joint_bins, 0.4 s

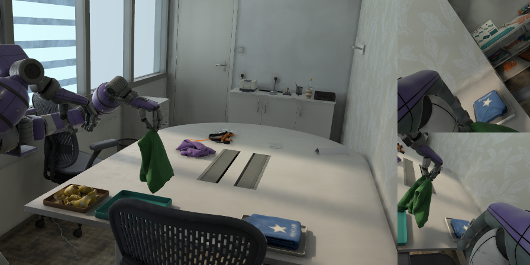R joints 135 34 -50 96 94 -88 15, 503 -45 472, 13 16 -98, 61 77 21, 27, tips 15 26 124, 21 68 125, 4 67 125, -13 69 122. L joints 122 71 -54 106 66 -78 35, 577 354 387, 34 2 -94, -94 -6 -34, 0, tips 16 -35 125, 20 -50 125, 8 -49 126, -13 -47 122. Torso joints 332. Base. Camera 1149 -1048 782, -26 93 -26, 96 28 6

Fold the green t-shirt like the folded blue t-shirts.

127 127 127 126 128 128 126 71 128 128 128 128 128 128 128 128 128 128 128 128 128 126 127 126 127 128 127 0 128 128 128 128 128 128 128 128 128 128 128 128 128 52 131 128
